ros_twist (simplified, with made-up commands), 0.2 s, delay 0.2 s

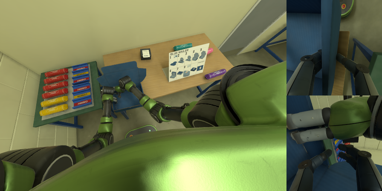R 538 156 105, 18 86 -47, 9 46 88, 15, tips 0 -14 144, 12 18 146, -12 18 146. L 471 156 24, -2 -22 -98, 8 97 -22, 5, tips 0 11 143, 12 -11 145, -12 -10 145. Base. Camera 89 -18 893, 39 -12 -91, -30 -95 0

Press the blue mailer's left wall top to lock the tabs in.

right_twist: {linear: {x: -0.001, y: -0.001, z: -0.023}, angular: {x: 0.00, y: 0.00, z: 0.00}}
right_gripper: {position: 0.024}
right_thumb: {thumb_x: 0.000, thumb_y: -0.016, thumb_z: 0.003}
right_index: {index_x: 0.000, index_y: 0.000, index_z: 0.000}
right_middle: {middle_x: 0.000, middle_y: 0.000, middle_z: 0.000}
left_twist: {linear: {x: 0.000, y: 0.000, z: 0.000}, angular: {x: 0.00, y: 0.00, z: 0.00}}
left_gripper: {position: 0.000}
left_thumb: {thumb_x: 0.000, thumb_y: 0.000, thumb_z: 0.000}
left_index: {index_x: 0.000, index_y: 0.000, index_z: 0.000}
left_middle: {middle_x: 0.000, middle_y: -0.009, middle_z: 0.001}
cmd_vel: {linear: {x: 0.000, y: 0.000}, angular: {z: 0.00}}
